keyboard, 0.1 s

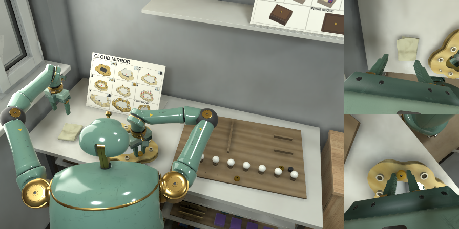R -126 1110 1032, 0 100 -1, -79 0 -62, 28. L -518 1022 1226, 1 100 0, 92 0 -40, 70. Base. Camera 1163, 1 65 76, 100 -2 0

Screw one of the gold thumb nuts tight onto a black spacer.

R> x7
